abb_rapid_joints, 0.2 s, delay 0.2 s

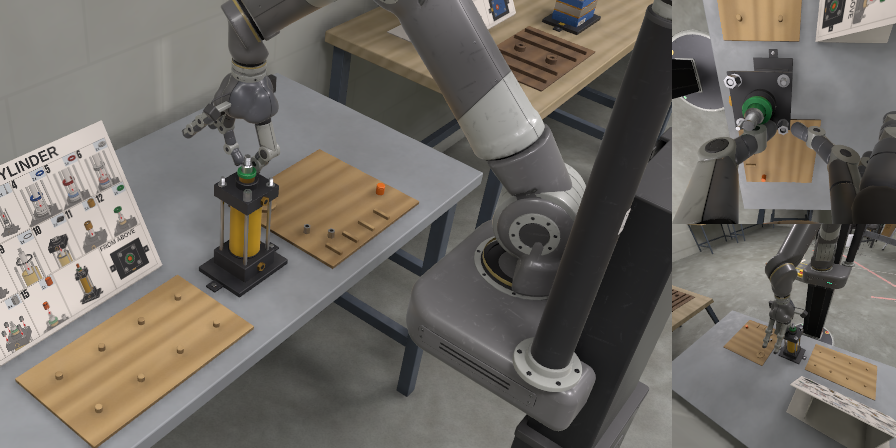R joints -20 34 -26 98 2 61 -28, 622 1 219, 0 0 -100, 100 -4 0, 19, tips 0 -22 175, 30 124 157, 0 20 178, -30 121 160. Torso joints 830. Base. Camera -254 967 1101, 44 -65 -62, -78 -62 10
MoveAbsJ [-19.9,34.0,-26.1,98.4,1.7,61.0,-27.9], vmax, fine, tool0;
g_MoveTo 18.6;
Set_thumb [0.0,-22.2,175.5];
Set_index [30.3,124.5,157.1];
Set_middle [0.0,19.6,177.6];
Set_ring [-30.3,121.2,160.1];
Set_torso [830.2];
Set_base [0.0,0.0,0.0];

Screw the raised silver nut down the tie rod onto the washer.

MoveAbsJ [-13.3,32.5,-17.0,98.4,-4.5,59.7,-56.7], vmax, fine, tool0;
g_MoveTo 19.2;
Set_thumb [0.0,-22.8,175.5];
Set_index [30.3,124.3,157.3];
Set_middle [0.0,19.8,177.6];
Set_ring [-30.3,124.3,157.3];
